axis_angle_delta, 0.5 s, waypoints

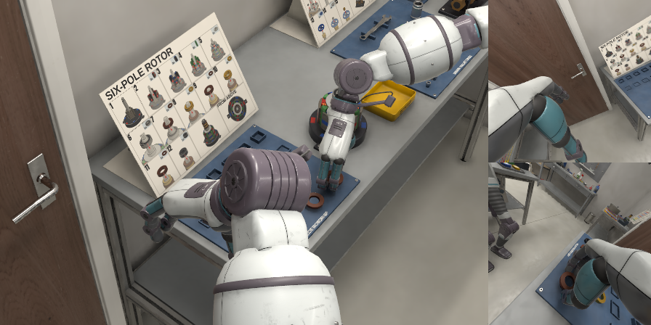R 607 -241 31, 0 0 -100, -8 100 0, 40, tips 21 28 153, 34 88 154, 9 88 154. L 586 356 435, 0 0 -100, -100 0 0, 119, tips 21 14 152, 30 -130 154, 6 -130 154. Camera 219 851 1242, 36 -60 -72, -86 -51 0

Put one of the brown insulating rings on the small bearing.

right position: 1.2 -2.6 15.1; rotation: 0.71 -0.36 -0.61 0.1; gripper: 2.6; thumb: 0.1 1.5 -0.3; index: -0.1 -0.8 -0.2; middle: 0.0 -0.6 -0.2
left position: 0.0 0.0 0.2; rotation: -0.02 -0.93 -0.36 0.1
